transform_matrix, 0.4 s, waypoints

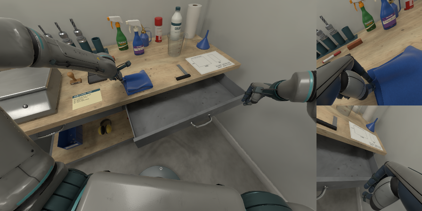R 458 -357 230, 0 -1 -100, 98 -18 0, 5, tips 15 38 122, 21 58 122, 4 58 123, -12 58 120, -27 60 108. L 584 268 181, 13 -16 -98, -81 -59 -1, 0, tips 17 -46 122, 16 -61 122, 6 -34 72, -8 -28 64, -17 -31 56. Camera 123 7 610, 58 6 -81, 10 -100 0
right matrix: 0.181 0.983 -0.002 0.458 0.983 -0.181 -0.014 -0.357 -0.014 0.000 -1.000 0.230; gripper: 0.005; thumb: 0.015 0.038 0.122; index: 0.021 0.058 0.122; middle: 0.004 0.058 0.123; ring: -0.012 0.058 0.120; little: -0.027 0.060 0.108
left matrix: 0.576 -0.807 0.131 0.584 -0.791 -0.591 -0.162 0.268 0.208 -0.011 -0.978 0.181; gripper: 0.000; thumb: 0.017 -0.046 0.122; index: 0.016 -0.061 0.122; middle: 0.006 -0.034 0.072; ring: -0.008 -0.028 0.064; little: -0.017 -0.031 0.056

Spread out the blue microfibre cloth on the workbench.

right index: 0.021 0.057 0.122; ring: -0.013 0.058 0.120
left matrix: 0.558 -0.791 0.252 0.584 -0.806 -0.589 -0.064 0.269 0.199 -0.167 -0.965 0.190; thumb: 0.020 -0.074 0.105; index: 0.021 -0.034 0.111; middle: 0.007 -0.033 0.070; ring: -0.008 -0.029 0.063; little: -0.016 -0.031 0.057
